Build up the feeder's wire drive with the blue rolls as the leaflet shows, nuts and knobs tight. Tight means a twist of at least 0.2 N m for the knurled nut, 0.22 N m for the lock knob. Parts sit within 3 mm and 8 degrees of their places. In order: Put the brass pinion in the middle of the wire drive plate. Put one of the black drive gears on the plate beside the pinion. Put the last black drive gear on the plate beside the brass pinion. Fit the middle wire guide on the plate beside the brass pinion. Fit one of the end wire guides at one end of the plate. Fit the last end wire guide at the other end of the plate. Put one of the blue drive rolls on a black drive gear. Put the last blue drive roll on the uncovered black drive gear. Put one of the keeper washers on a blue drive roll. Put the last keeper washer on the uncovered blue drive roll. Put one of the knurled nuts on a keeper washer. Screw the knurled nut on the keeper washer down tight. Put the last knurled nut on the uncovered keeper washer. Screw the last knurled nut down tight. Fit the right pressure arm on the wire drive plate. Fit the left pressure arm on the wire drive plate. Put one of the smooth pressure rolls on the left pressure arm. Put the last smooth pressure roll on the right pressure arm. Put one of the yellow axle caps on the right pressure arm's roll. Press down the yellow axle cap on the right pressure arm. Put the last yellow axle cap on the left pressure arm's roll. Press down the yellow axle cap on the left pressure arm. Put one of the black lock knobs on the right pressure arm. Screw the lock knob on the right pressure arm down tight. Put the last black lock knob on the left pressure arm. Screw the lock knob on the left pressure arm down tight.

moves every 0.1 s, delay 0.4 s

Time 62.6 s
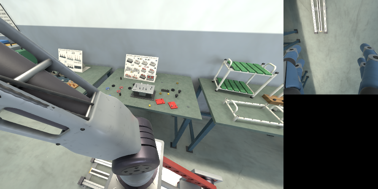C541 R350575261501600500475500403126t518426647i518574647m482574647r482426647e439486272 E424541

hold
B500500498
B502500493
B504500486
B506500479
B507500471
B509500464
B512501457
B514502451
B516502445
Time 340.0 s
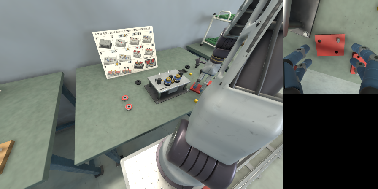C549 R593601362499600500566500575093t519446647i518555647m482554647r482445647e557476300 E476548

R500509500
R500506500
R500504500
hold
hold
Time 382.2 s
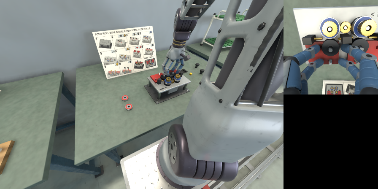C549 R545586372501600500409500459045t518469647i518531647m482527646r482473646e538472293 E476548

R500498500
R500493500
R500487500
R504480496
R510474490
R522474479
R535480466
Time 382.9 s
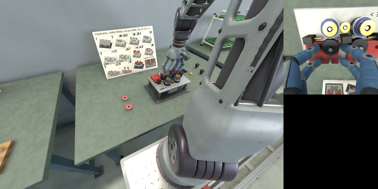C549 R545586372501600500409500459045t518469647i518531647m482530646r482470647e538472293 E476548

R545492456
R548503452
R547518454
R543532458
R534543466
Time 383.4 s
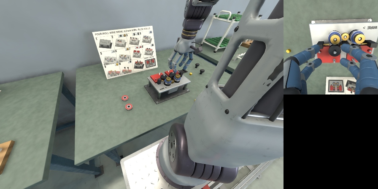C549 R553574364500600500409500459045t518469647i518531647m482530646r482470647e539469281 E476548

R523548477
R513544487
R506533495
R502519498
hold
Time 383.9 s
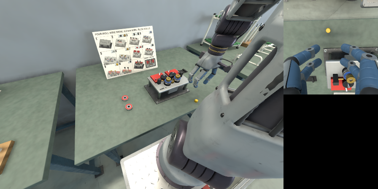C549 R574584343499600500409500459045t518469647i518531647m482530646r482470647e540468273 E476548

R500502500
hold
hold
R499502500t500505499i500495499m500497500r500503500
R498505500t500506499i500494499m500496500r500505500
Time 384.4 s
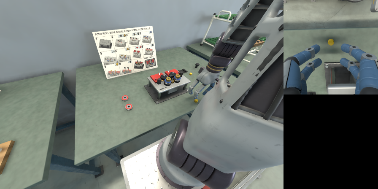C549 R578599339500600500409500459045t518469647i518531647m482530646r482470647e544470281 E476548

R498509500t500506500i500494500r500505500
R499513500t500504500i500495500m500496500r500505500
R500516500t500503500m500496500
R500516500t500506498i500491497m500492498r500509497
R500514500t500501500i500499500m500500501r500501500
R500512500m500500501
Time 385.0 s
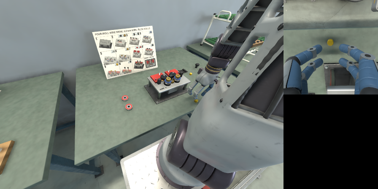C549 R577600340500600500409500459036t518474646i518526646m482527646r482473647e545470282 E476548

R500509499
R500506500
R500504500i500501500
hold
hold
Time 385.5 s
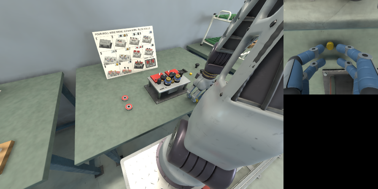C549 R577608340500600500409500459026t518479646i518521646m482523646r482479646e548471288 E476548

hold
Rt500503500i500497500m500496500r500503500
Rt500505500i500493500m500495500r500507500
Ri500495500m500495500
R500500499t500505500i500495500m500495500r500505500
Rt500505500i500495500m500495500r500505500
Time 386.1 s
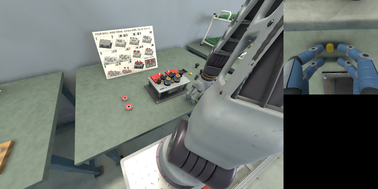C549 R577609339500600500409500459028t518478646i518522646m482522647r482478646e549472289 E476548

Rt500501500i500499500m500498500r500501500
Rt500511495i500482493m500483493r500517493
Rt500521489i500468483m500470483r500530483
Rt500524487i500466480m500470481r500530481
Rt500523489i500468482m500477487r500523487
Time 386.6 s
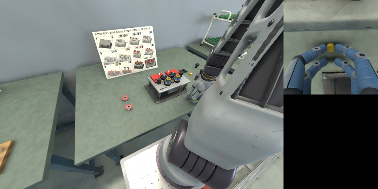C549 R577609339500600500409500459015t518484647i518516647m482516647r482485647e549472289 E476548

Rt500521490i500470484m500479489r500521489
Rm500480489r500520489
Rt500520491i500471485m500481489r500519489
Rt500519491i500473486m500482490r500518490
R500499500t500518492i500474487m500483491r500517491
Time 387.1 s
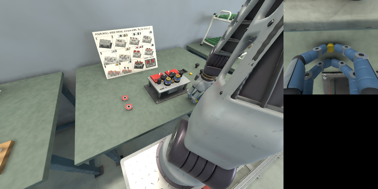C549 R577609339500600500409500459011t518486646i518514646m482505643r482495642e549472289 E476548

R500498500t500517493i500475488m500484492r500516492
R500493501i500476488m500485492r500515492
R500487501t500516493i500477489r500514493
R498476502500501500500i500478490m500487493r500513493
R494464505500503500500t500514494i500480491m500488494r500512494
R487453513500506500500i500481492m500489495r500511495
R479448521499508500500t500513494m500490495r500510495
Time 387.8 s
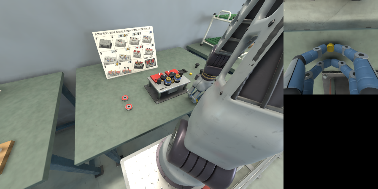C549 R577608339500600500409500459012t518486646i518514646m482506643r482495643e549471288 E476548

R471450530499509500500i500482492
R464456537500509501500t500513495r500509496
R459466543500509501500m500491496
R456475546500509501500i500483493
R457488545500508501500
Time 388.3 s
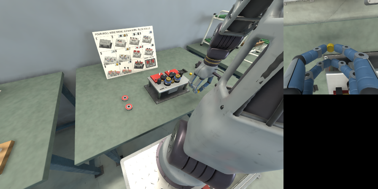C549 R572590344501600500406501465012t518486646i518514646m482506643r482495643e541469277 E476548

R462501539500507501500t500512495i500484493m500492496r500508496
R473512528t500511496i500485494m500493497r500507497
R486517515r500506497
R496514506i500486494
R499508501t501510495m500494497
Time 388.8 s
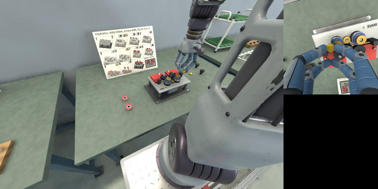C549 R555574362501600499402501479012t518486647i518514646m482506644r482495644e539469281 E476548

Rt501510496i500487495m500495498r500505498
Rt500509496i500488495
Rt500511495i500486494m500493497r500506497
Ri500485494r500507496
Rm500492496
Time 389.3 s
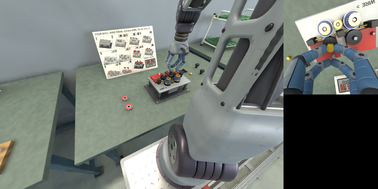C549 R546579372500600499401500483012t518485647i518514646m482506644r482494644e538471290 E476548

R501501501t500512495i500483493m500491496r500508496
R501502501t500513494i500482492m500490495r500510495
R500503501500499500500i500481492m500489495
R499504500500493500500
R498506499500486500500r500511495
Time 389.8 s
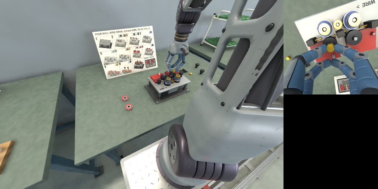C549 R546580372500600499401500483012t519486646i518514646m482506644r482495643e538471290 E476548

R497507499500482500500t500514494i500480491
R497507499501483500500
R498505500500489500500
R499503500
R500502500500499500500t500511495i500484493m500492496r500508496
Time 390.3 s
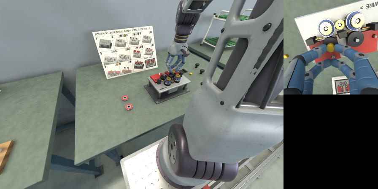C549 R546581372500600499403500474012t519486646i518514646m482506644r482495643e538471291 E476548

Rt500507497i500489496m500498499r500502499
hold
Rt500506498i500491497m500499500r500501500
Rt500507497i500490496m500498499r500502499
Rt500504499i500495499m500499500r500501500
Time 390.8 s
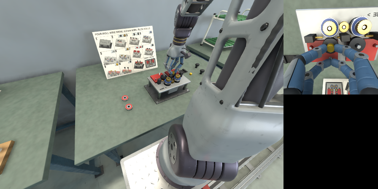C549 R545583372500600499409500459012t519486646i518514646m482506644r482495643e538471292 E476548

R500500500t500501500i500499500m500499500r500501500
Rt500499500i500501500m500501500r500499500
hold
Rt500499499i500501499m500501499r500499499
Rt500499500m500502500r500498500
Rt500497500i500503500m500503500r500497500
hold
Ri500501500m500505501r500495501
Rm500506502r500493502
Rm500506502r500493502
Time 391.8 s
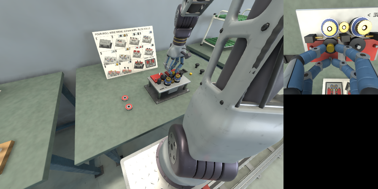C549 R545583372500600499409500459017t519483646i518517646m482509644r482492644e538471292 E476548

Ri500501500m500505501
R500499500m500503501r500497501
R500498500r500498501
R500496500
R499495500m500501500
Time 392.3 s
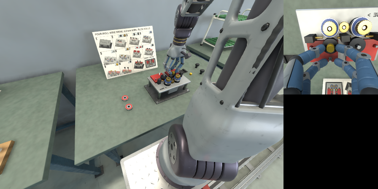C549 R545583372500600499409500459021t519481646i518518646m482516646r482484646e538471292 E476548

R499494500
R499493500
R500493500
R500494500
hold
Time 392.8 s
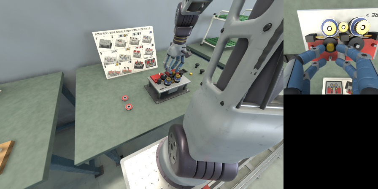C549 R545582372500600500409500459022t519481646i518519646m482518647r482482647e538471291 E476548

hold
hold
Rt500501500i500499500m500498500r500502500
Rt500504500i500496500m500495500r500505500
Rr500505500
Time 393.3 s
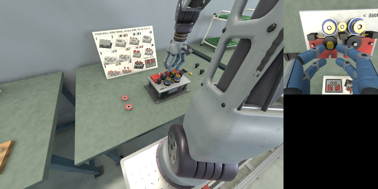C549 R544579372500600499409500459022t519481646i518519646m482519647r482482647e538471290 E476548

Rt500504500i500496500m500495500r500505500
Rt500504500i500496500m500495500r500505500
Rt500504500i500496500m500495500r500505500
Rt500504500i500496500m500495500r500505500
Rt500504500i500495500m500495500r500505500
Rt500504500i500495500m500495500r500505500
Rt500504500i500495500m500495500
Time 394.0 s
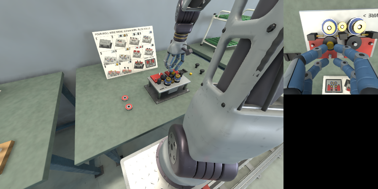C549 R544579372500600499409500459011t519487646i518514646m482512647r482489647e538471290 E476548

Rt500504500i500495500
Rt500503499i500495498m500493497r500508497
R500499500t500513493i500480489m500478488r500523488
Rt500518490i500474485m500472483r500528483
Rt500510495i500485493m500482491r500518491
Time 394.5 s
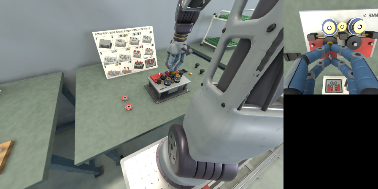C549 R544579372500600499409500459000t519493646i518508647m482507647r482493647e538471290 E476548

R500501500t500502499i500496498m500493497r500506497
R500503500t500501500i500498499m500495498r500505498
R500505500t500501499m500495497r500505497
R500506500r500505497
R500507500m500495497
R500508500t500507497i500489495m500487494r500513494
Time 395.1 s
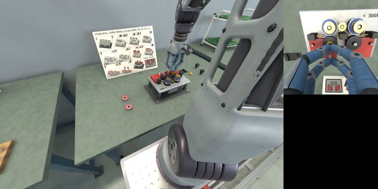C549 R544579372500600499409500459000t519494646i518506646m482506647r482495647e538471290 E476548

R500510500t500519489i500472483m500470481r500530481
R500511500t500530480i500460469m500458466r500543465
R500511499t500530480i500460468m500457464r500543464
Rr500543464
Ri500460469
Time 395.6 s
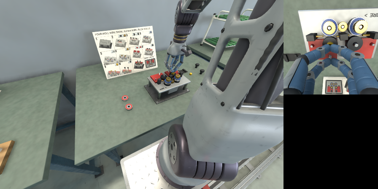C549 R544581372500600499409500459000t519493645i518506645m482506646r482494647e538471291 E476548

Rm500457465
hold
Rr500544464
hold
R499509499t500526484i500464473m500461470r500540469
R499507499t500510494i500482489m500481487r500520486
R499504498t500490501i500508500m500508499r500493498
R499501498t500482503i500518503m500518501r500482501
R500495499i500517503
R500489500t500488503i500515503
R506484504500504500500t500497501i500506501
R516484509500511500500t500499500i500502500
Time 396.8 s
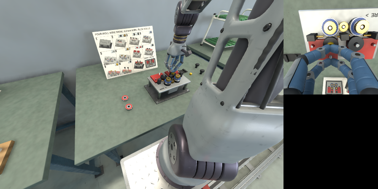C549 R545581372501600499409500459000t519494643i518505643m482506645r482494645e538471291 E476548

R528488515500524500500
R537496519500539500500
R541504522500550500500
R543508522500555500500
R543511522501556500500
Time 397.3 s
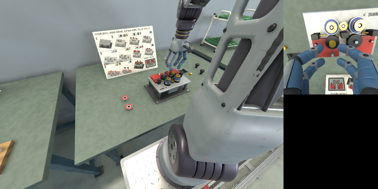C549 R547576373501600499406500465030t519477647i518523647m482522647r482478647e538471290 E476548

R544514523501556500500
R543516523500556500500
R542518522500557500500
R541520521501557500500
R540522521501556500500
